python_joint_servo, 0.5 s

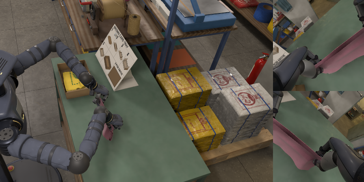R joints 94 40 -97 101 65 -64 59, 587 -128 961, -7 2 -100, 98 18 -7, 1, tips 16 30 124, 23 46 124, 5 45 124, -10 43 56, -22 41 51. L joints 98 32 -102 102 63 -68 76, 574 75 959, -7 -3 -100, -100 5 7, 0, tips 14 -34 125, 26 -47 125, 2 -48 124, -10 -43 56, -22 -41 51. Torso joints 675. Base. Camera 245 -1033 2270, 31 62 -72, 93 -34 11
right.servo_j([1.638, 0.707, -1.701, 1.771, 1.136, -1.109, 1.027])
right.gripper.move(0.001)
right.move_thumb(0.016, 0.030, 0.124)
right.move_index(0.023, 0.046, 0.124)
right.move_middle(0.005, 0.045, 0.124)
right.move_ring(-0.010, 0.043, 0.056)
right.move_little(-0.022, 0.041, 0.051)
left.servo_j([1.705, 0.555, -1.787, 1.786, 1.096, -1.179, 1.330])
left.gripper.move(0.000)
left.move_thumb(0.014, -0.034, 0.125)
left.move_index(0.026, -0.047, 0.125)
left.move_middle(0.002, -0.048, 0.124)
left.move_ring(-0.010, -0.043, 0.056)
left.move_little(-0.022, -0.041, 0.051)
torso.move(0.675)
base.move(0.000, 0.000, 0.000)

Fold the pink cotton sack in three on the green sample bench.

right.servo_j([1.682, 0.829, -1.667, 2.119, 1.253, -1.315, 1.219])
right.gripper.move(0.000)
right.move_thumb(0.018, 0.053, 0.116)
right.move_index(0.020, 0.037, 0.120)
right.move_middle(0.005, 0.036, 0.119)
right.move_little(-0.021, 0.041, 0.052)
left.servo_j([1.755, 0.640, -1.750, 2.093, 1.248, -1.315, 1.440])
left.move_thumb(0.018, -0.060, 0.115)
left.move_index(0.020, -0.037, 0.120)
left.move_middle(0.005, -0.039, 0.119)
left.move_little(-0.022, -0.042, 0.050)
torso.move(0.676)
